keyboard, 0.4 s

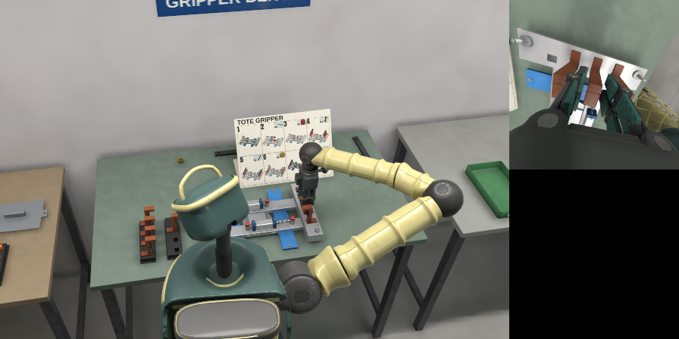R 222 1435 1377, 1 100 0, 18 0 -98, 32. Base. Camera 1568, 1 68 73, 100 -2 0

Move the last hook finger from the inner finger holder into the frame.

> a51 r52 s7 q17
